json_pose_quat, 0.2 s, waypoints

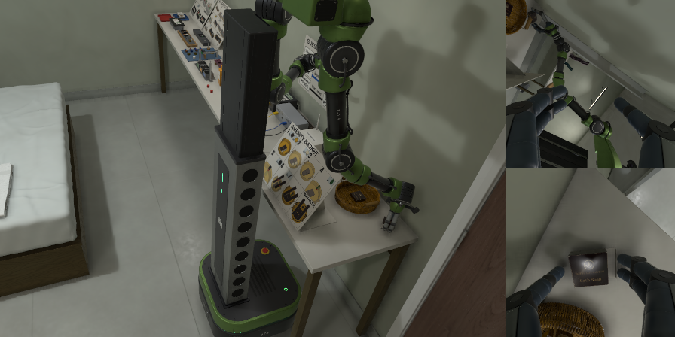R 489 -301 21, 0 0 -100, -76 -65 0, 76, tips 0 -47 145, 12 46 147, -12 46 147. L 441 245 480, 4 -100 -1, 49 1 87, 69, tips 0 43 145, 12 -43 147, -12 -43 147. Base. Camera -612 -1136 1208, 35 70 -62, 92 -38 8
{"right": {"position": [0.489, -0.301, 0.021], "rotation": [0.001, -0.907, 0.421, 0.000], "gripper": 0.076, "thumb": [0.000, -0.047, 0.145], "index": [0.012, 0.046, 0.147], "middle": [-0.012, 0.046, 0.147]}, "left": {"position": [0.441, 0.245, 0.480], "rotation": [0.685, 0.682, 0.193, -0.166], "gripper": 0.069, "thumb": [0.000, 0.043, 0.145], "index": [0.012, -0.043, 0.147], "middle": [-0.012, -0.043, 0.147]}, "base": [0.000, 0.000, 0.000]}

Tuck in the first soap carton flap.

{"right": {"position": [0.483, -0.305, 0.018], "rotation": [0.006, -0.907, 0.421, -0.001], "gripper": 0.077, "index": [0.012, 0.047, 0.147], "middle": [-0.012, 0.047, 0.147]}, "left": {"gripper": 0.070}}
